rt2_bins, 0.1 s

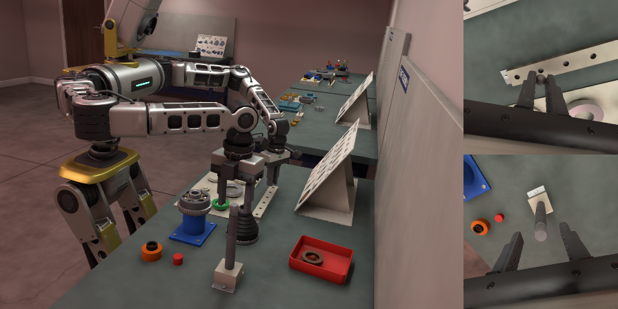R 518 -266 218, 0 0 -100, 98 -18 0, 56. L 502 238 60, 0 0 -100, -50 -87 0, 16. Base. Camera 745 -1009 632, -29 89 -35, 94 33 7

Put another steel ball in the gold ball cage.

0 128 128 128 128 128 128 125 128 128 128 128 128 128 228 128 128 128
